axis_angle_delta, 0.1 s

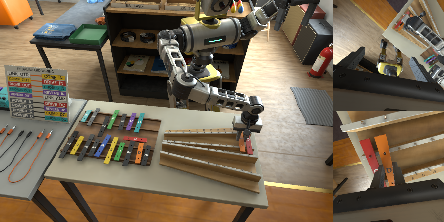R 475 -8 62, 0 0 -100, -46 -89 0, 21. L 385 122 537, 0 0 -100, 0 -100 0, 110. Base. Camera 944 -542 852, -67 24 -70, 34 94 0

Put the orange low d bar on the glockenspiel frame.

right position: 0.0 0.0 -0.5; gripper: 0.0
base: 0.0 0.0 0.0
